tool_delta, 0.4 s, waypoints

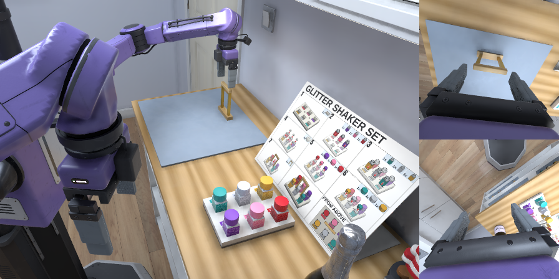R -131 330 279, 0 100 0, 9 0 100, 94. L 66 489 1069, 0 100 0, 34 0 -94, 94. Base. Camera 654, 0 59 81, 100 -1 0

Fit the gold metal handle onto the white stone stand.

R500500500 L501502528 B500500500
